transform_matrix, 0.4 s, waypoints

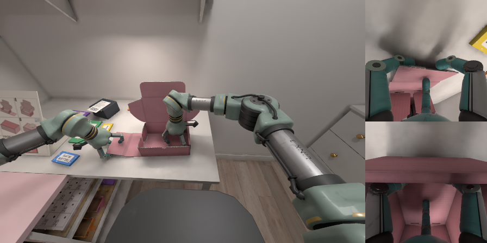R 514 53 18, -1 0 -100, -91 41 1, 73, tips 0 -44 147, 38 23 147, -38 22 147. L 475 366 14, 33 -12 -94, 50 86 6, 47, tips 0 29 132, 29 -16 133, -28 -16 134. Base. Camera 107 5 518, 75 3 -66, 5 -100 0
right matrix: -0.414 -0.910 -0.006 0.514 -0.910 0.414 0.001 0.053 0.001 0.006 -1.000 0.018; gripper: 0.073; thumb: 0.000 -0.044 0.147; index: 0.038 0.023 0.147; middle: -0.038 0.022 0.147
left matrix: -0.801 0.498 0.332 0.475 0.487 0.865 -0.123 0.366 -0.349 0.063 -0.935 0.014; gripper: 0.047; thumb: 0.000 0.029 0.132; index: 0.029 -0.016 0.133; middle: -0.028 -0.016 0.134
base: 0.000 0.000 0.000

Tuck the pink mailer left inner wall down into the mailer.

right matrix: -0.415 -0.910 -0.001 0.513 -0.910 0.415 -0.004 0.054 0.004 -0.001 -1.000 0.008; gripper: 0.078; index: 0.035 0.025 0.148; middle: -0.046 0.028 0.148
left matrix: -0.807 0.551 0.213 0.478 0.497 0.828 -0.259 0.355 -0.319 -0.103 -0.942 0.042; gripper: 0.049; thumb: 0.000 0.033 0.133; index: 0.028 -0.016 0.133; middle: -0.029 -0.016 0.134
base: 0.000 0.000 0.001
